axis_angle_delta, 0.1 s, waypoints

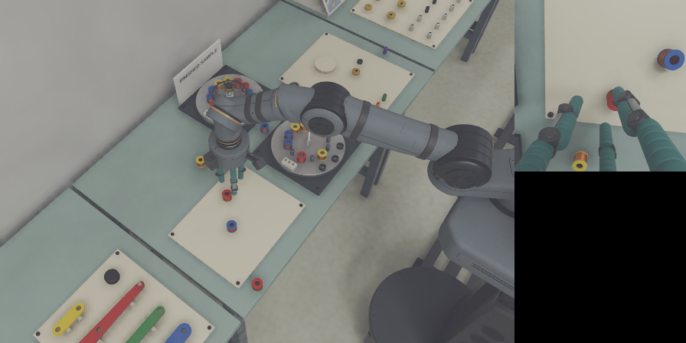R 675 259 916, 3 0 -100, -76 65 -2, 46. Base. Camera 177 755 2035, 35 -42 -84, -79 -61 -2

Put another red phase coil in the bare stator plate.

position: 0.3 2.0 -0.4; rotation: 0.14 0.00 -0.99 3.5
base: 0.0 -0.1 0.0
